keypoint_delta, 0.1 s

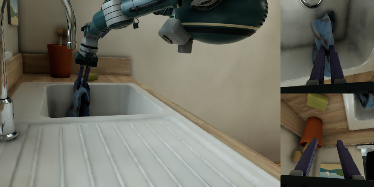R -186 1 1133, -69 72 7, -10 0 -99, 45. L -227 210 932, -21 97 15, -93 -15 -34, 10. Camera 395, 2 23 97, 100 -7 0

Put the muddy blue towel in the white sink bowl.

L523536508502501501494500498
